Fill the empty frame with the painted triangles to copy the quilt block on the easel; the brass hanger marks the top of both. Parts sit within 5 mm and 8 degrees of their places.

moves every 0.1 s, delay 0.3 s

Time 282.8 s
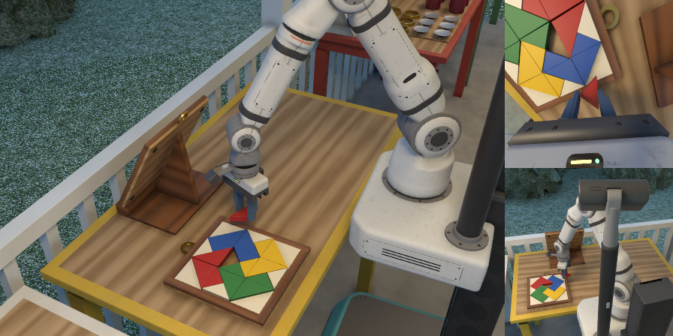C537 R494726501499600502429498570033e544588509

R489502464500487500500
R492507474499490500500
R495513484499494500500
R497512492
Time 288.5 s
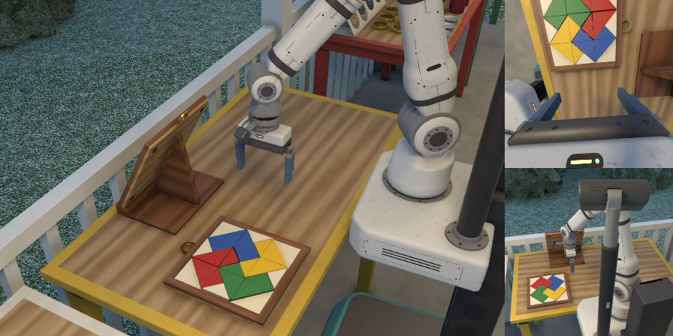C537 R507697512498600501412498547108e577574518

R500499501
hold
hold
hold
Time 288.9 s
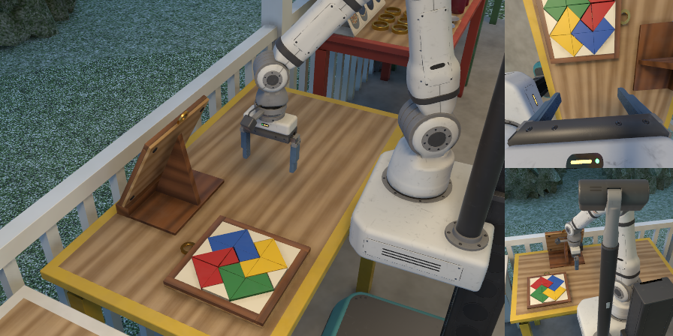C537 R509695515498600501412498547108e579573519

hold
hold
hold
hold
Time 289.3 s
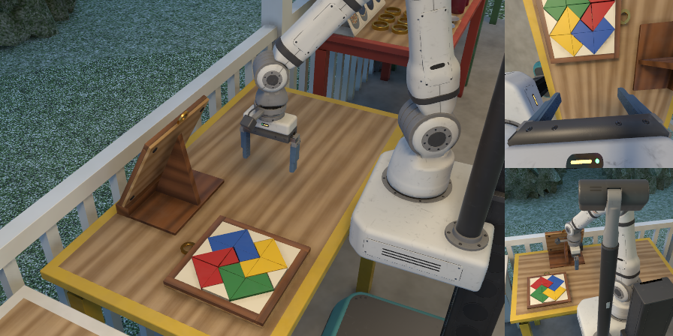C537 R509695515498600501412498547108e579573518

hold
hold
hold
hold
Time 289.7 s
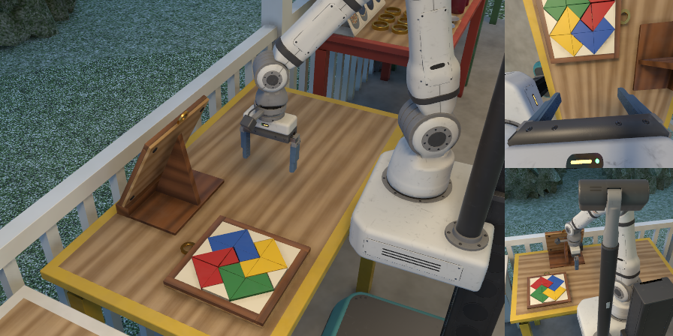C537 R509695515498600501412498547108e579573518

done
